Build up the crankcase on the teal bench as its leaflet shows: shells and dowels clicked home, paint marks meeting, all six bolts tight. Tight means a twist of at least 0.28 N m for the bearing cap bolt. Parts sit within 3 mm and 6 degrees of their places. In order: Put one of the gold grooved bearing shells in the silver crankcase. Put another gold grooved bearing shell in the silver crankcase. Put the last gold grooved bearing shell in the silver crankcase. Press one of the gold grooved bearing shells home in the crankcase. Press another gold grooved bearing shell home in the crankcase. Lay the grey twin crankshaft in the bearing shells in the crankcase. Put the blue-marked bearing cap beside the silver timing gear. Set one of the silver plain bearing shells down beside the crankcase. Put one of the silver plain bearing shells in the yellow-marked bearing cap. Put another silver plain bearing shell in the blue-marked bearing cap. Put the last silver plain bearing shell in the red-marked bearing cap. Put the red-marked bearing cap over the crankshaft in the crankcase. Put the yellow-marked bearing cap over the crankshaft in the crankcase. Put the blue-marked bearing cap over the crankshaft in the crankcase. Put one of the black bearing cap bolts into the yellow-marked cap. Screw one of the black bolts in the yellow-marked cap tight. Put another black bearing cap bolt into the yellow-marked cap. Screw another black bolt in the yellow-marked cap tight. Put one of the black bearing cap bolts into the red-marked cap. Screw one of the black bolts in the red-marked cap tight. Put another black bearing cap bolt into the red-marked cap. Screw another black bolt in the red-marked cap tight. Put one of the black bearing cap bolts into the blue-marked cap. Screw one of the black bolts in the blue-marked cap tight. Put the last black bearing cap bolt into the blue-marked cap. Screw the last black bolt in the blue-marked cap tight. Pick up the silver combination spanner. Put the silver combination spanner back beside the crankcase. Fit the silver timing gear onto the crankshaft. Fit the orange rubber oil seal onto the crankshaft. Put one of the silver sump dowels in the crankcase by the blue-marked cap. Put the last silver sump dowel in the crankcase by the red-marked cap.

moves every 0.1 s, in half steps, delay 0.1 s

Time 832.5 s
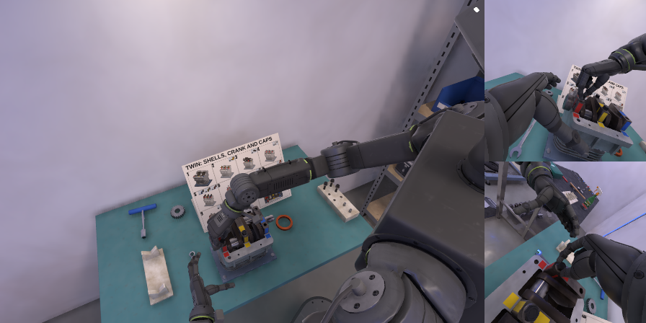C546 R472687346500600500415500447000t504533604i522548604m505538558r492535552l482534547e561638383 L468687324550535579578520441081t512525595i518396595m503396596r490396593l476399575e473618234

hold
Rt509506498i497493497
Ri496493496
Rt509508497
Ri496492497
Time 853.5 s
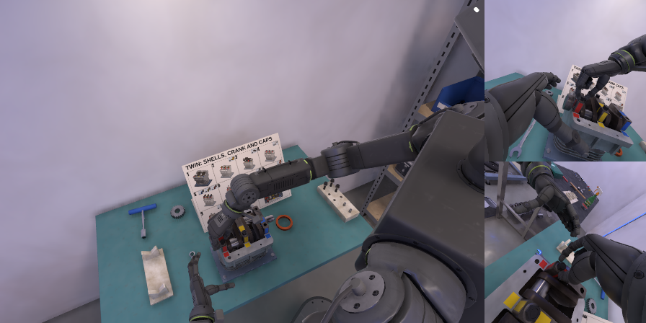C546 R472688346500600500415500447005t504527604i522553605m505538558r492535552l482534547e561639383 L468687324550535579578520441081t512525595i518396595m503396596r490396593l476399575e473618234

Rt504509499i497491498
Rt508510498i495490497
Rt509507499i496493498
Rt509506499
Ri497493498
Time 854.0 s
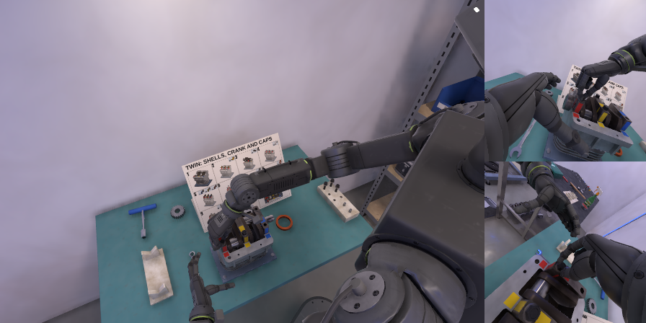C546 R472688346500600500415500447000t504533604i521548605m505538558r492535552l482534547e561639383 L468687324550535579578520441081t512525595i518396595m503396596r490396593l476399575e473618234

Rt508507498i496493497
Rt509508497
Ri497492496
Rt508510496i497491496
hold
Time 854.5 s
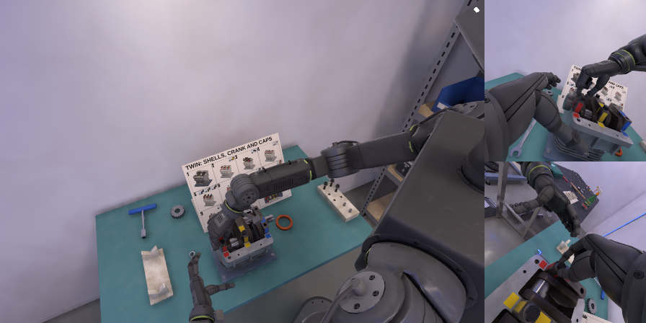C546 R472688346500600500415500447001t509530604i517550605m505538558r492535552l482534547e561639383 L468687324550535579578520441081t512525595i518396595m503396596r490396593l476399575e473618234

Rt507511496i499490497
Rt503500500i499500500
Rt502497500i499503500
Rt502495500i499504500
Rt499497499i501503499
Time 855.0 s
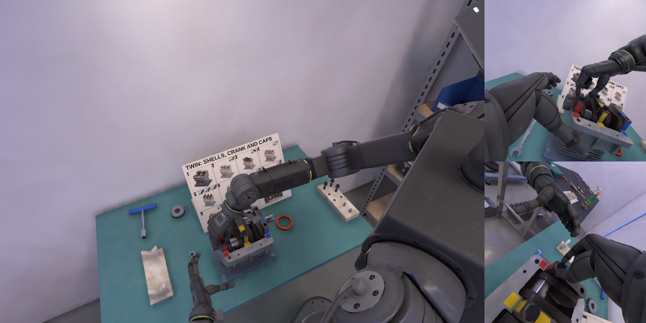C546 R472688346500600500415500447005t513528604i513554605m505538558r492535552l482534547e561639383 L468687324550535579578520441081t512525595i518396595m503396596r490396593l476399575e473618234

Rt494499500i506501500
Rt489503500i509497500
Rt489505500i509495500
Rt495506500i505494500
Rt502508499i499492499
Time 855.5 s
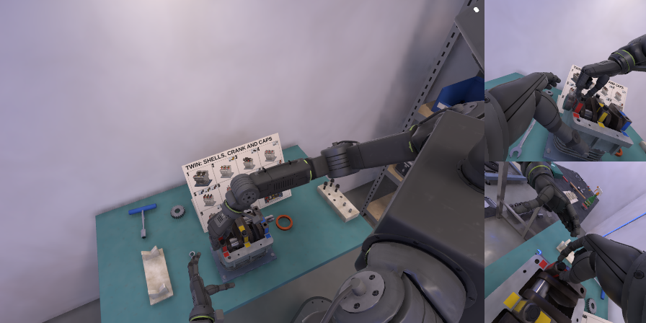C546 R472688346500600500415500447003t502529604i523552605m505538558r492535552l482534547e561639383 L468687324550535579578520441081t512525595i518396595m503396596r490396593l476399575e473618234

Rt508510498i496490497
Rt508510498i495490497
Rt509506499i496493498
hold
Rt509507498
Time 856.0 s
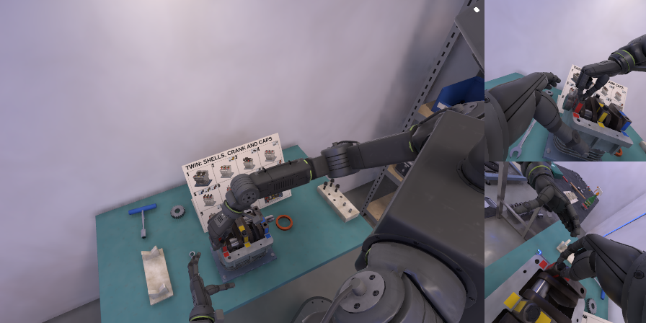C546 R472688346500600500415500447000t504533604i521548605m505538558r492535552l482534547e561639383 L468687324550535579578520441081t512525595i518396595m503396596r490396593l476399575e473618234

Rt509508497i496493496
Rt509508497i496492496
Rt509509497i496492496
Rt509510497
hold
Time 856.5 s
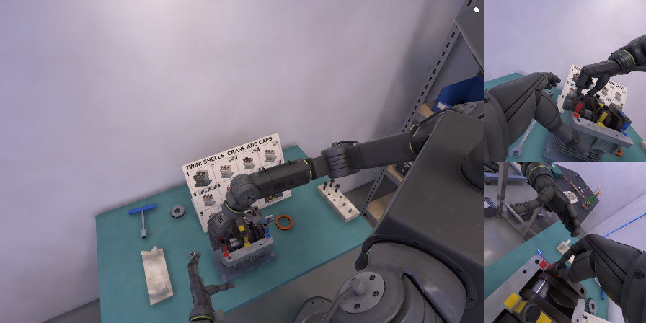C546 R472688346500600500416500446001t508530604i516551605m505538558r492535552l482534547e561639383 L468687324550535579578520441081t512525595i518396595m503396596r490396593l476399575e473618234

hold
Rt506498500i498502500
Rt506495500i498505500
Rt504495500
Rt497498500i503501500
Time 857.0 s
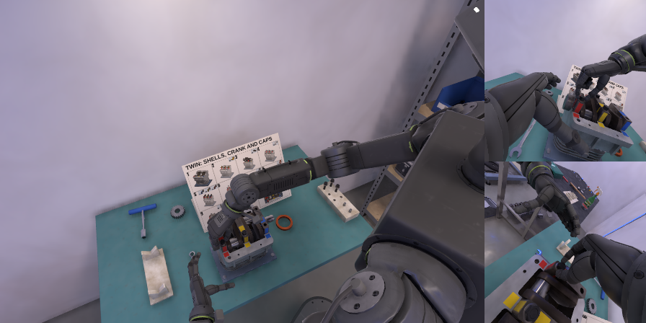C546 R472688346500600500415500447007t513526604i513555605m505538558r492535552l482534547e561639383 L468687324550535579578520441081t512525595i518396595m503396596r490396593l476399575e473618234

Rt491501500i508498500
Rt489505500i510496500
Rt493506499i507494499
Rt499508499i501493499
Rt506509499i497491498
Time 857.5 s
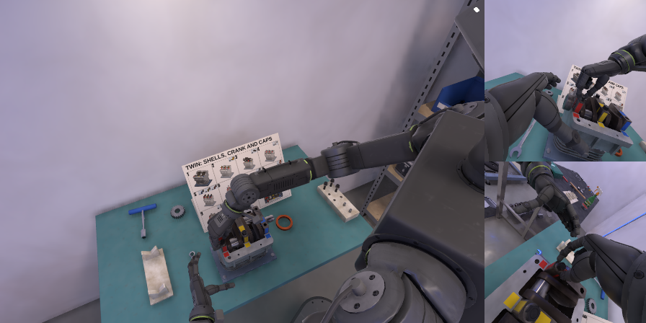C546 R472688346500600500415500447002t502530604i524551605m505538558r492535552l482534547e561639383 L468687324550535579578520441081t512525595i518396595m503396596r490396593l476399575e473618234

Rt508510498i495490497
Rt509506499i496493498
hold
Ri497493497
Rt509507498i497493497
Rt509508497i496492496
Rt509508497
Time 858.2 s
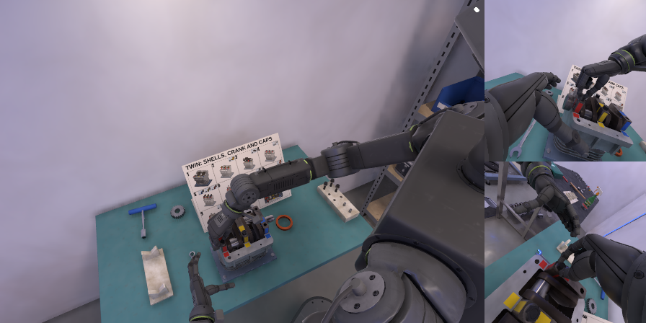C546 R472688346500600500415500447000t506532604i519549605m505538558r492535552l482534547e561639383 L468687324550535579578520441081t512525595i518396595m503396596r490396593l476399575e473618234

Rt510509497i497491497
Ri498491497
hold
Rt507508497i499492497
Rt507501499i499498499
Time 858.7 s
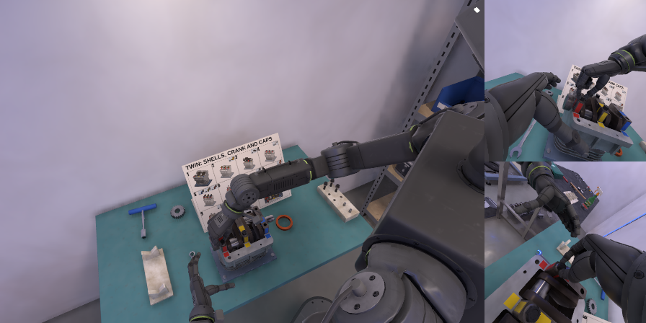C546 R472688346500600500416500446001t507530604i515551605m505538558r492535552l482534547e561639383 L468687324550535579578520441081t512525595i518396595m503396596r490396593l476399575e473618234

Rt507496500i498504500
Rt507495501i499505500
Rt504497500
hold
Rt499499500
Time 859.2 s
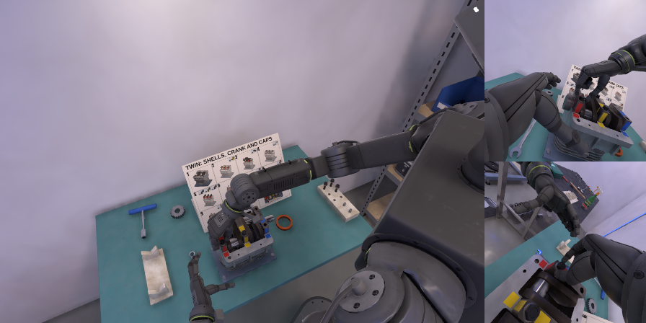C546 R472688346500600500415500447008t514525604i513556605m505538558r492535552l482534547e561639383 L468687324550535579578520441081t512525595i518396595m503396596r490396593l476399575e472618234

Rt499500500
Rm500500501r500500501l500500501
Rt500499500i500499500m500500502r500500502l500499502
Rt499499500l500499503
Rt499497500i499501500m500500502
R502500500r500499502
Rr500499501
R504502500m500499501r500499501
hold
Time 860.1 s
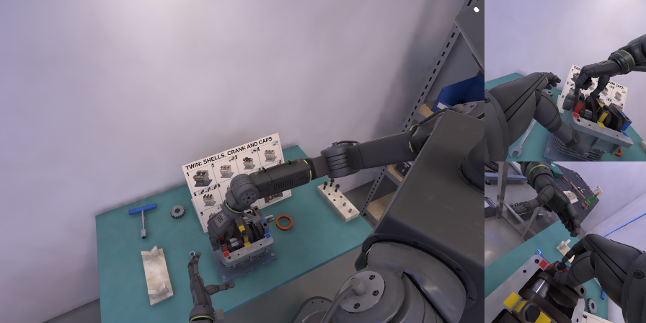C546 R472688346500600500415500447012t512522604i512557605m506538561r492534555l482533550e561639382 L468687324550535579578520441081t512525595i518396595m503396596r490396593l476399575e473618234

hold
R502500500m500500501
R502500500
R502500500
hold
R504500500
hold
R504502500
hold
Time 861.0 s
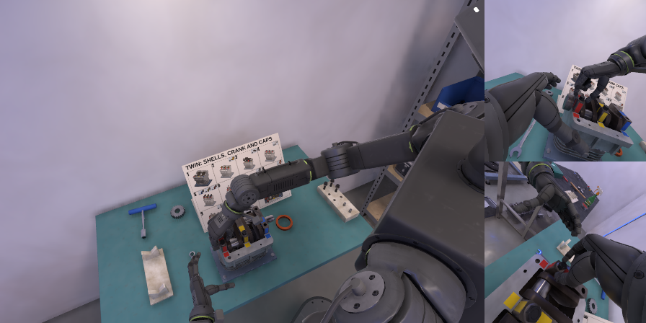C546 R472689346500600500415500447012t512522604i512557605m506537563r492534555l482533550e561639382 L468687324550535579578520441081t512525595i518396595m503396596r490396593l476399575e473618234

hold
hold
R504500500
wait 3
R502496500
hold
R502494500
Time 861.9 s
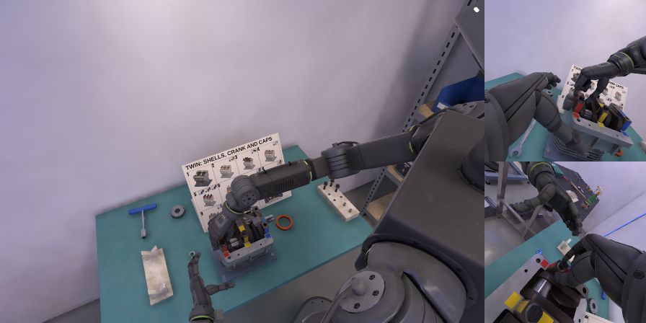C546 R472689346500600500415500447012t512522604i512557605m506537563r492534555l482533550e561639382 L468687324550535579578520441081t512525595i518396595m503396596r490396593l476399575e473618234

R502494500
R504492502
R504492502
hold
hold
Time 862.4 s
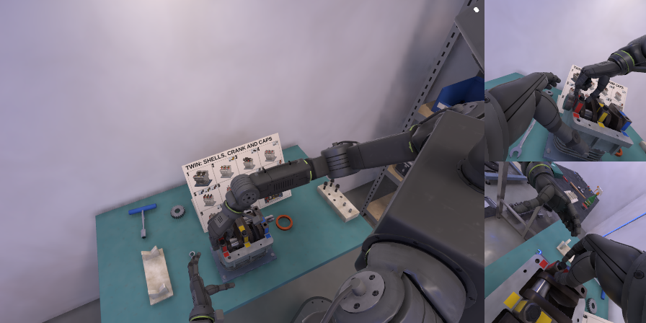C546 R472688346500600500415500447012t512522604i512557605m506537563r492534555l482533550e561639383 L468687324550535579578520441081t512525595i518396595m503396596r490396593l476399575e473618234

hold
Rt500502500i500498500
Rt500504500i500496500
hold
Rt500503500i500496500
Rt500503500i500501500
Ri500501500
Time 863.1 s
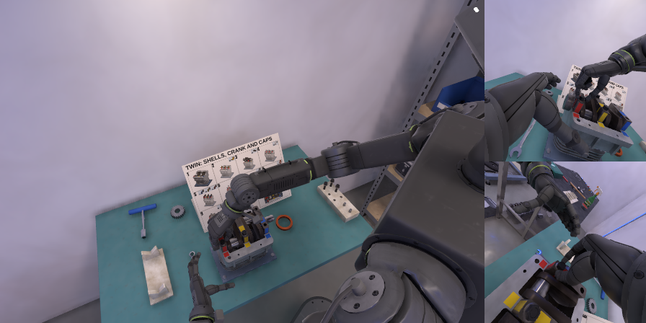C546 R472688346500600500415500447008t512525604i513555605m506537563r492534555l482533550e561639383 L468687324550535579578520441081t512525595i518396595m503396596r490396593l476399575e473618234

Rt500503501
Rt500503500
Rt500504500
Rt500503499i500496499
Rt501508498i501491498m500500498r500500498l501500498
Rt501513495i502487496m500500497
Ri502487496r500500497
Rt501513495i502487496m500500497l500500498
Rt501511497i502489497r500500498
Rt501507498i501493498m500500497r500500498l500500498
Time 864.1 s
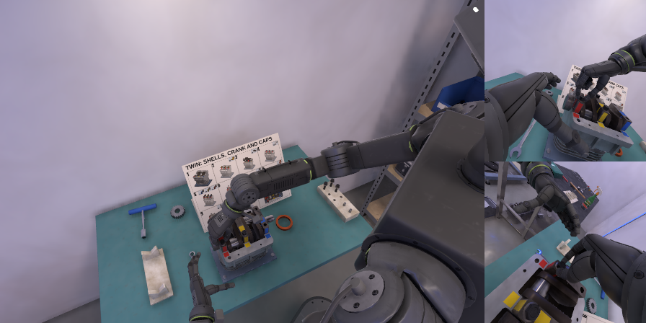C546 R472688347500600500415500447003t513530604i513553605m506537559r492534552l482533548e561639383 L468687324550535579578520441081t512525595i518396595m503396596r490396593l476399575e472618234

Rt501505499i501495499r500500498l500500498
Rm500500497r500501498
Rl500501499
Rl500501499
hold
Rt501507498i501493498r500501499
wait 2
Rt501508498i501493498
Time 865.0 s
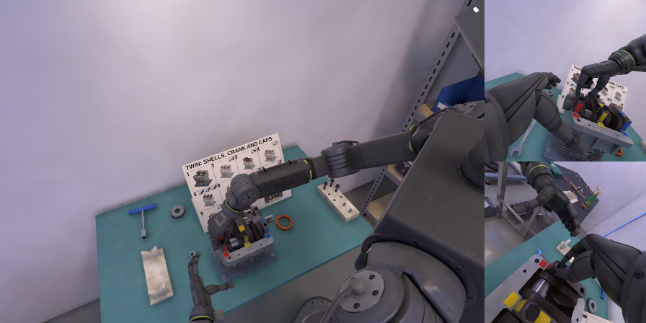C546 R472688346500600500415500447003t513529605i513553605m506537554r492535549l482534544e561639383 L468687324550535579578520441081t512525595i518396595m503396596r490396593l476399575e473618234

Rm500500499l500500499
Rt501508497i501492498
Rr500500499
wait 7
R502498498500506500500
R502498498500518500500
R502498500500530500500
R504498500500538502500t501510497i501491497m500501499r500501499l500501499
R504498500500540502500t502512497i502490497
